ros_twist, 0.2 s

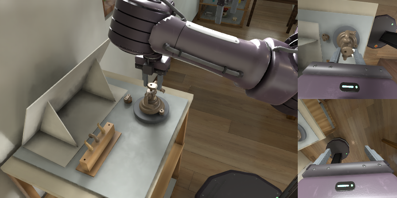R 445 -252 286, 0 0 -100, 0 -100 0, 110. L 490 142 150, 0 0 -100, -95 -31 0, 43. Base. Camera 49 647 731, 48 -53 -70, -75 -67 -1

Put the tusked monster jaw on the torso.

right_twist: {linear: {x: 0.000, y: 0.000, z: 0.000}, angular: {x: 0.00, y: 0.00, z: 0.00}}
right_gripper: {position: 0.110}
left_twist: {linear: {x: 0.002, y: 0.000, z: -0.012}, angular: {x: 0.00, y: 0.00, z: 0.00}}
left_gripper: {position: 0.037}
cmd_vel: {linear: {x: 0.000, y: 0.000}, angular: {z: 0.00}}
